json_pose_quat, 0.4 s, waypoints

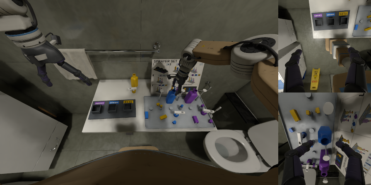R 506 -274 166, 0 1 -100, 100 -5 0, 63, tips 0 -40 146, 0 40 146. L 342 257 426, 0 0 -100, 0 -100 0, 126, tips 0 75 146, 0 -74 147. Base. Camera 92 -2 684, 61 -2 -79, -3 -100 0
{"right": {"position": [0.506, -0.274, 0.166], "rotation": [0.002, -0.723, -0.690, -0.003], "gripper": 0.063, "thumb": [0.000, -0.040, 0.146], "index": [0.000, 0.040, 0.146]}, "left": {"position": [0.342, 0.257, 0.426], "rotation": [0.001, -1.000, 0.000, 0.001], "gripper": 0.126, "thumb": [0.000, 0.075, 0.146], "index": [0.000, -0.074, 0.147]}, "base": [0.000, 0.000, 0.000]}

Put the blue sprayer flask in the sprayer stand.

{"right": {"position": [0.507, -0.274, 0.116]}, "left": {"position": [0.343, 0.257, 0.426]}}
